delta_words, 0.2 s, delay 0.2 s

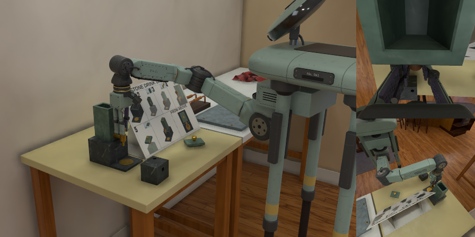R -214 562 1451, -3 100 1, 53 0 85, 23. Base. Camera 718, 0 34 94, 100 0 0

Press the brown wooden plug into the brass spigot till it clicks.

R down 1 open 21 B500500500
